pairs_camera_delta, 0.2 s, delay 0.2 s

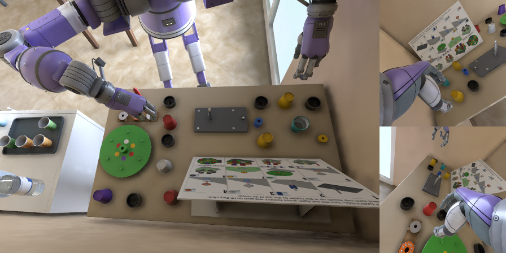R -157 -44 689, 13 37 92, 96 20 -21, 51, tips 15 14 124, 24 79 125, 6 80 125, -10 40 66. L 326 -184 614, 14 36 92, 8 -93 35, 57, tips 15 -11 124, 24 -82 125, 6 -84 125, -10 -40 66. Camera 721, -13 -37 -92

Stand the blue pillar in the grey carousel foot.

R: position x=+0 y=-18 z=+51 rotation rx=-2.3 ry=-7.6 rz=-19.6 grip=-19 thumb thumb_x=+1 thumb_y=+9 thumb_z=-1 index index_x=-1 index_y=-6 index_z=-1 middle middle_x=+0 middle_y=-6 middle_z=-1 ring ring_x=+0 ring_y=+0 ring_z=-1 | L: position x=-50 y=+86 z=+33 rotation rx=+1.5 ry=+5.8 rz=+15.7 grip=-4 thumb thumb_x=+0 thumb_y=-2 thumb_z=+0 index index_x=+0 index_y=+1 index_z=+0 middle middle_x=+0 middle_y=+2 middle_z=+0 ring ring_x=+0 ring_y=+0 ring_z=+1
